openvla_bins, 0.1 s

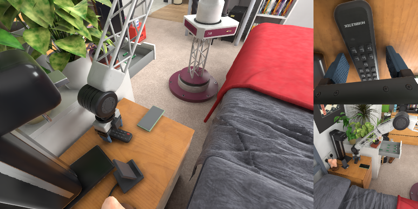R -187 113 597, 2 68 73, 38 -69 62, 74. Camera 527, -2 -68 -74

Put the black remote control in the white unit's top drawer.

128 128 128 128 128 128 92
